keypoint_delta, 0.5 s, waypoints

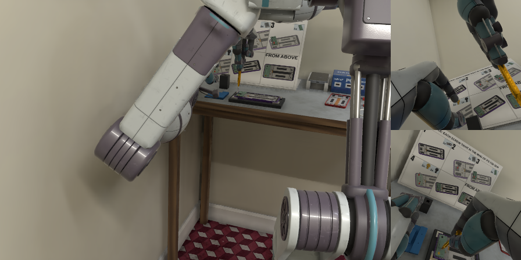R 167 303 1396, 0 100 9, 50 -7 86, 0, tips 22 50 152, 25 67 154, 9 56 79. L 85 351 1495, 44 36 82, 4 91 -42, 12, tips 22 -35 154, 23 -82 155, 9 -54 92. Base. Camera 1254, 1 37 93, 100 -3 0

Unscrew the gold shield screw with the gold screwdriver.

R488501504511500505531500477t502509497i502490496m500500501 L500500500500505497500497501t500500500i500500500m500500500 B500500500
